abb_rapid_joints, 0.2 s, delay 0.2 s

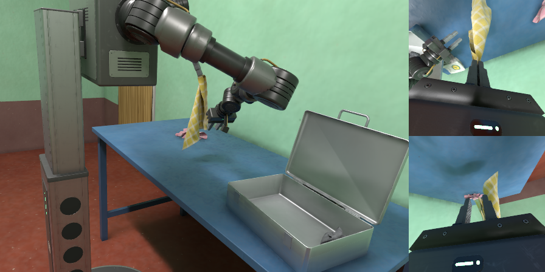R joints 63 31 -90 106 -35 -14 68, 479 -4 198, 14 70 -70, -98 21 0, 26. L joints 112 28 -99 133 -70 -8 153, 466 116 412, 35 -23 -91, 67 74 7, 2. Torso joints 880. Base. Camera -268 -1038 541, 54 79 -29, 84 -54 8
T_ROB_R: MoveAbsJ [63.4,30.7,-90.3,105.9,-35.2,-14.5,68.3], vmax, fine, tool0;
T_ROB_R: g_MoveTo 26.0;
T_ROB_L: MoveAbsJ [112.2,27.9,-98.5,133.2,-70.4,-8.3,152.9], vmax, fine, tool0;
T_ROB_L: g_MoveTo 2.1;
Set_torso [879.9];
Set_base [0.0,0.0,0.0];

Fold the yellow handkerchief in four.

T_ROB_R: MoveAbsJ [59.5,30.3,-89.4,103.4,-28.9,-12.9,62.8], vmax, fine, tool0;
T_ROB_R: g_MoveTo 29.0;
T_ROB_L: g_MoveTo 5.1;
